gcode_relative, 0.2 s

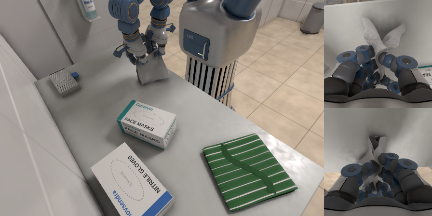R 552 22 132, -14 -15 -98, 2 -99 15, 0, tips 0 -9 112, 16 9 114, -16 9 115. L 466 22 131, 16 -15 -98, 2 99 -15, 0, tips 0 12 112, 15 -12 114, -16 -8 114. Camera 855 579 537, -38 -54 -75, -76 64 -8

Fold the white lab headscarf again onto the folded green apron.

T1 G91 G1 X1.2 Y38.9 Z-16.9 A2.4 B-1.9 C-0.4 S0.0
T2 G91 G1 X1.6 Y38.7 Z-18.2 A2.9 B-0.5 C0.4 S0.0
